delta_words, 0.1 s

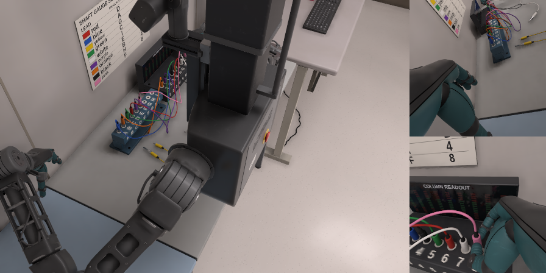R -59 1057 1406, -26 78 -57, -91 1 42, 2, tips 18 34 106, 18 57 108, 7 45 63, -10 43 55. L -426 922 626, 0 100 0, -10 0 -100, 96, tips 15 12 123, 21 -106 124, 4 -106 125, -13 -107 122. Base. Camera 1148, 3 76 65, 100 -3 0

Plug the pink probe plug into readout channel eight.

R left 3 down 4 away 2 tipaway 0 close 2t501507496i502493496m500499501r500500500 L right 0
